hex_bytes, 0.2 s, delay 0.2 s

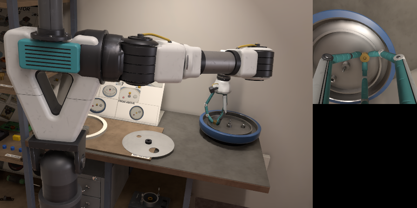R 323 574 1244, 0 100 -1, -27 0 96, 22, tips 0 -18 199, 15 8 199, -15 8 199. Base. Camera 633, 3 38 92, 100 -8 0

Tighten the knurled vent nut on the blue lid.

8008008008017FD307D728007F18008158067FA7E7804804800800800
